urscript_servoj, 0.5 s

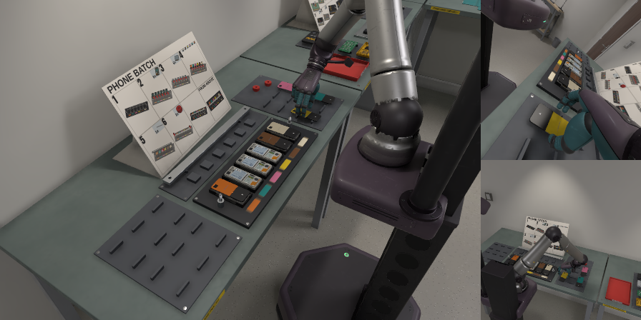R joints 49 43 1 96 28 75 -151, 368 -218 22, 0 8 -100, 5 100 8, 52, tips 15 13 124, 24 80 125, 7 80 125, -10 40 66, -21 39 60. Torso joints 680. Camera 5 819 737, 39 -64 -67, -85 -52 0
servoj([0.8516, 0.7579, 0.0255, 1.6702, 0.4929, 1.3038, -2.6307])
rq_move(116)
set_thumb([0.015, 0.013, 0.124])
set_index([0.024, 0.080, 0.125])
set_middle([0.007, 0.080, 0.125])
set_ring([-0.010, 0.040, 0.066])
set_little([-0.021, 0.039, 0.060])
set_torso([0.680])

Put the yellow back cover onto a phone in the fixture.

servoj([0.8514, 0.7763, 0.0261, 1.6694, 0.4946, 1.2858, -2.6395])
set_index([0.024, 0.081, 0.125])
set_ring([-0.010, 0.040, 0.065])
set_little([-0.021, 0.039, 0.059])
